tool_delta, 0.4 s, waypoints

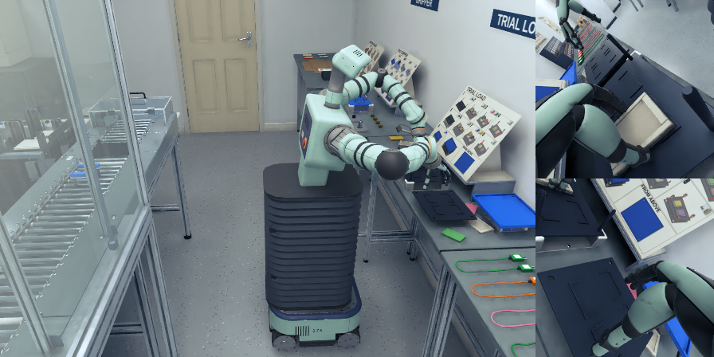R 605 763 1355, -1 100 0, 91 1 41, 81, tips 13 -10 103, 18 89 104, 3 90 105. L 637 816 1660, -1 100 -1, -2 1 100, 53, tips 13 -5 105, 17 -71 105, 3 -71 105. Base. Camera 877, -1 47 88, 100 3 0

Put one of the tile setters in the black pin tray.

R500500500499500500500t500500500i500500500m500500500 L500500502500499499486t501482499i500512499m500506499 B500499500
